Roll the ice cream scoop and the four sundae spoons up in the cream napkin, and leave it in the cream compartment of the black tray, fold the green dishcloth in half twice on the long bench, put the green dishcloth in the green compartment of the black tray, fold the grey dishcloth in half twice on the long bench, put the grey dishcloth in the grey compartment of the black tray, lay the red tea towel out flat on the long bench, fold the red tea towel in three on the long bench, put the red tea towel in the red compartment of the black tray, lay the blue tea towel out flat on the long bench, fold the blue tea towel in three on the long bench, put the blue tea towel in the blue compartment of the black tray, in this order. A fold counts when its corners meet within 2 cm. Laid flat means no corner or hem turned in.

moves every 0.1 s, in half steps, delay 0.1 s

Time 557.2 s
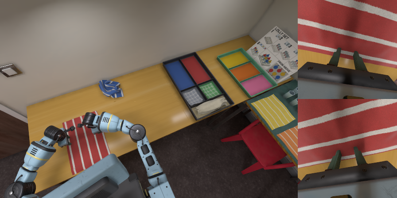C562 R419779332500600500459500591040e493725311 L371779310500600500541500409039e348732237

R523450492 L519450490
R534454490 L530450484
R543464489 L539458483
R547466488 L541462484
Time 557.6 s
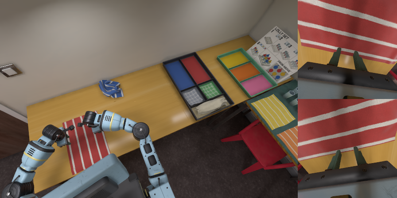C562 R424770330500600501459499591040e499720312 L375770308500600501541501409039e348728237

R550466487 L541462484
R552466488 L541462484e508464507
R551466490 L540464485e506458502
R549464491 L540462485
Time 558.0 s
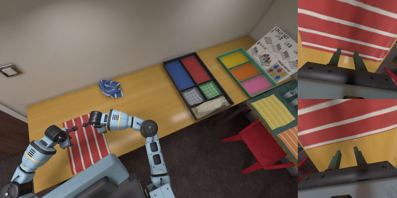C562 R434762327500600501459499591040e510716315 L384762305500600500541501409039e348723238

R546464492 L537466487e512470509
R539468494 L531470491e510466506
R528478494e519494501 L524482494e507474503
R514488497e515496499 L512492496
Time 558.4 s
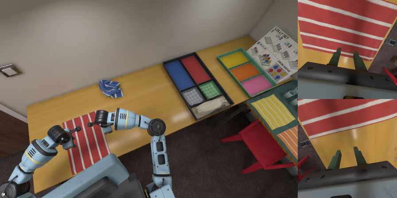C562 R444755326500600501459499591040e520712316 L392754302499600501541501409039e350715239

hold
hold
R500502500
hold
